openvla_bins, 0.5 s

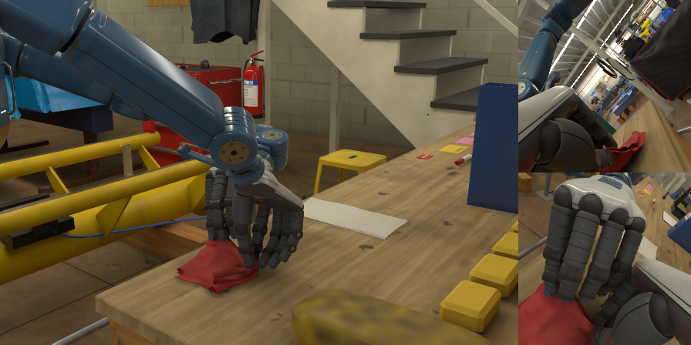R -6 164 1051, -8 98 20, 60 -11 80, 0, tips 22 49 175, 29 70 178, 5 66 177, -18 70 172, -39 73 155. L -81 122 1102, -13 91 -38, 49 39 78, 0, tips 18 -57 177, 30 -73 179, 5 -74 179, -18 -70 173, -39 -73 155. Camera 1345, -1 -96 -28

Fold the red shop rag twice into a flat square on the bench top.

128 129 129 132 129 126 0 128 128 128 128 128 128 128 128 128 128 128 128 128 128 128 129 128 129 131 129 126 1 128 125 127 128 130 127 129 129 128 128 128 128 128 128 128
